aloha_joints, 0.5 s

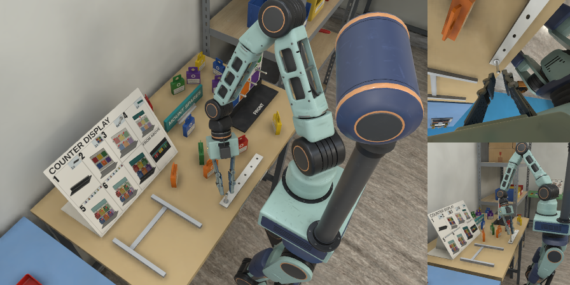R joints 33 36 31 135 4 36 38, 262 74 904, -35 36 -87, -71 -70 0, 22. Torso joints 416. Base. Camera -75 672 2018, 34 -52 -79, -84 -55 0
[0.567, 0.626, 0.535, 2.361, 0.067, 0.625, 0.669, 0.16, 0.416, 0.000, 0.000, 0.000]

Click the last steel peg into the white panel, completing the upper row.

[0.530, 0.754, 0.484, 2.337, 0.007, 0.525, 0.686, 0.16, 0.416, 0.000, 0.000, 0.000]
